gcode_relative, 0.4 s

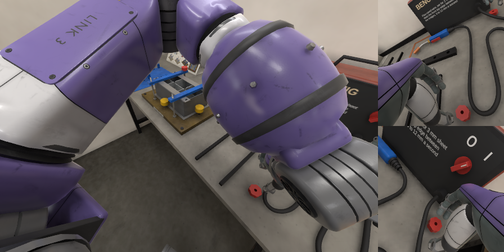R 676 -362 73, -1 0 -100, 100 1 -1, 47, tips 15 16 125, 24 78 126, 6 78 126, -10 40 66. L 394 -59 113, 0 0 -100, -100 -6 0, 46, tips 16 -16 125, 24 -77 126, 6 -77 126, -10 -40 66. Base. Camera 172 42 436, 60 36 -71, 52 -85 0

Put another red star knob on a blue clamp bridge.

T1 G91 G1 X5.7 Y1.4 Z-11.1 A0.0 B-0.4 C0.1 S47.1
T2 G91 G1 X-0.6 Y-0.2 Z-38.6
